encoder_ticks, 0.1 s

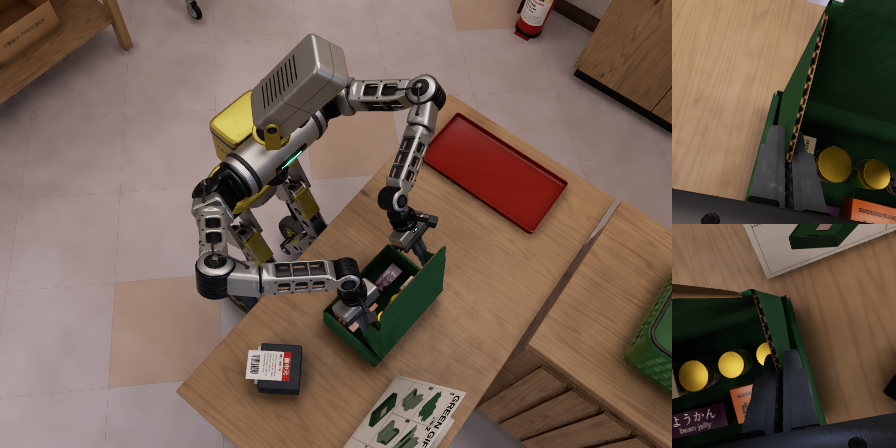R joints 124 38 -118 95 -83 70 58, 542 -189 1016, 39 -2 -92, -7 -100 -1, 2. L joints 122 22 -118 104 -105 63 90, 536 68 994, 64 2 -77, 4 -100 1, 2. Torso joints 347. Base. Camera 724 -606 2448, -26 36 -90, 75 66 5
3462,2476,710,3124,1106,2842,2705,2,3440,2296,704,3234,848,2770,3074,2,347,0,0,2048

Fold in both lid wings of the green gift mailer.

3494,2505,670,3247,992,2791,2860,0,3436,2281,676,3315,713,2796,3249,0,348,0,0,2048
